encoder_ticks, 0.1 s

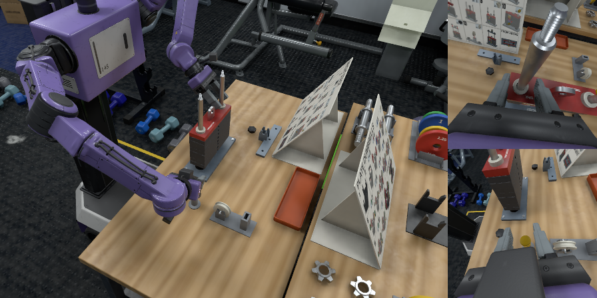R joints 101 40 43 57 26 -93 -87, 582 -238 871, -15 81 -57, 98 18 0, 42. L joints 141 12 43 124 -99 -61 -43, 516 63 947, 73 3 -68, 4 -100 0, 48. Torso joints 689. Base. Camera 923 -804 1631, -29 66 -69, 90 44 5
3195,2499,2543,2700,2343,988,1063,42,3652,2182,2536,3454,919,1357,1560,48,689,0,0,2048

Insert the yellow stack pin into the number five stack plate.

3196,2500,2543,2701,2343,989,1063,42,3691,2200,2550,3490,961,1357,1545,48,689,0,0,2048
